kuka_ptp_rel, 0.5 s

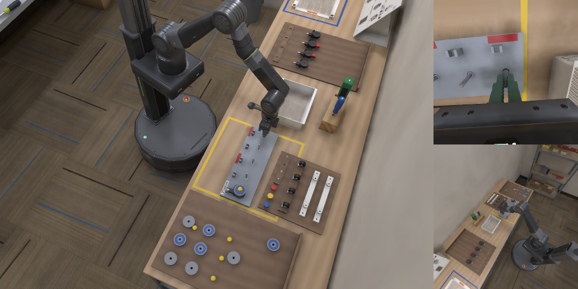R joints -5 56 70 0 54 -11, 656 -15 839, 0 0 -100, -27 96 0, 7. Torso joints 455. Base. Camera 1028 -820 2189, -32 39 -86, 77 64 0

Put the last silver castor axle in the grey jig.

PTP_REL {A1 -0.07, A2 0.88, A3 0.29, A4 0.00, A5 -1.18, A6 0.07}
GRIP(0.0)
